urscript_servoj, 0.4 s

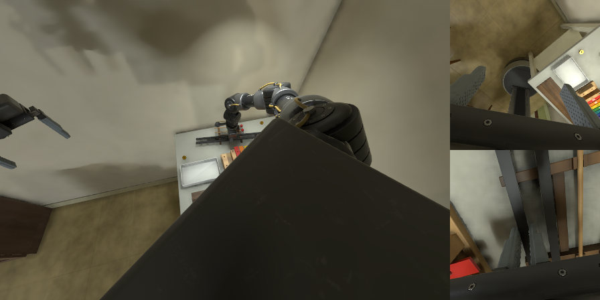R joints 45 52 -74 61 -58 -13 -136, 454 -520 34, 0 0 -100, 75 -67 0, 13. L joints 117 6 -109 71 -84 30 153, 589 102 503, 0 0 -100, 0 -100 0, 110. Torso joints 917. Base. Head -49 57. Camera 96 -53 819, 36 -41 -84, -75 -66 0
servoj([0.7800, 0.9043, -1.2987, 1.0702, -1.0105, -0.2242, -2.3790]) # right
rq_move(225) # right
servoj([2.0408, 0.1041, -1.9078, 1.2465, -1.4619, 0.5315, 2.6621]) # left
rq_move(0) # left
set_torso([0.917])
set_base([0.000, 0.000, 0.0000])
set_head([-0.8509, 1.0007])

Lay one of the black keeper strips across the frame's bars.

servoj([0.7910, 0.9297, -1.2899, 1.1247, -1.0395, -0.2369, -2.3495]) # right
rq_move(234) # right
set_base([0.000, 0.000, -0.0002])
set_head([-0.8489, 1.0008])
